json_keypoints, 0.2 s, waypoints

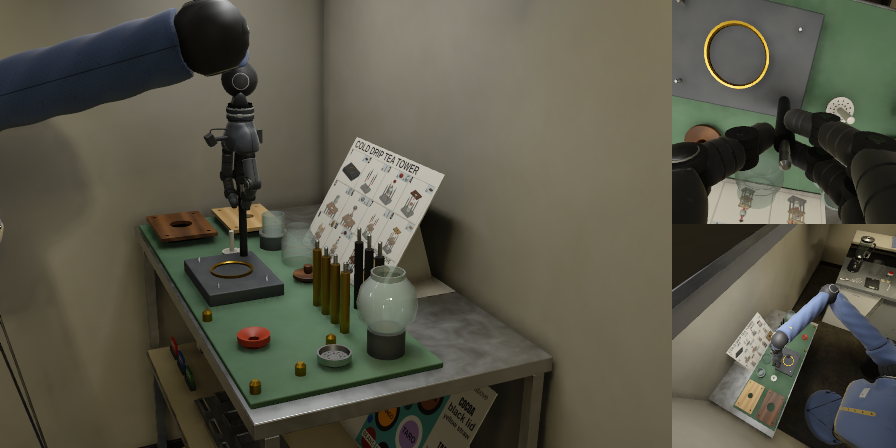R 689 29 175, -1 0 -100, -31 95 0, 6, tips 0 -19 176, 15 9 177, -15 10 178. Base. Camera 482 -1605 643, 24 92 -31, 97 -25 1
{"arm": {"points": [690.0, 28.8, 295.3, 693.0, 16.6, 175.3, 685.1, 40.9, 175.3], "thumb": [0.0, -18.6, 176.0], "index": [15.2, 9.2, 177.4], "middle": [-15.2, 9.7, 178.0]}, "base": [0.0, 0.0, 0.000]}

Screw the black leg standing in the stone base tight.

{"arm": {"points": [689.3, 28.5, 296.1, 689.1, 18.7, 176.1, 689.5, 38.7, 176.1], "thumb": [0.0, -12.6, 174.0], "index": [15.2, 5.2, 175.4], "middle": [-15.2, 3.7, 176.0]}}
